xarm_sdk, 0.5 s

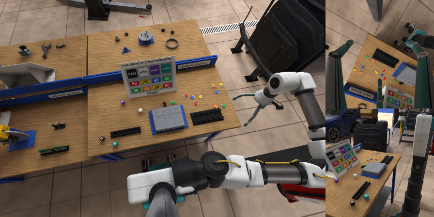R 291 -571 321, 0 0 -100, 0 100 0, 175, tips 0 -96 200, 83 48 200, -83 48 200. Base. Camera 32 -24 1137, 40 -7 -91, -18 -98 -1
arm.set_servo_cartesian([291.3, -570.8, 321.2, -180.0, 0.0, -180.0])
arm.set_gripper_position(850)
arm.move_thumb(0.0, -96.2, 199.6)
arm.move_index(83.2, 47.9, 199.6)
arm.move_middle(-83.2, 47.9, 199.6)
base.move(0.0, 0.0, 0.0)

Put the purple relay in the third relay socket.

arm.set_servo_cartesian([314.7, -554.3, 301.7, -178.7, 0.4, -180.5])
